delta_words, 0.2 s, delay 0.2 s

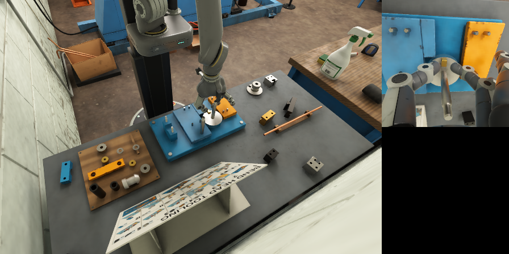R 97 640 580, 6 100 6, 88 -8 46, 19, tips 0 -22 175, 30 100 174, 0 20 177, -30 101 174. Base. Camera 729, 2 81 59, 100 -2 0

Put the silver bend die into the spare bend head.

R up 11 tipaway 0 open 9t500496501i500522484m500504500r500521485 B500500500
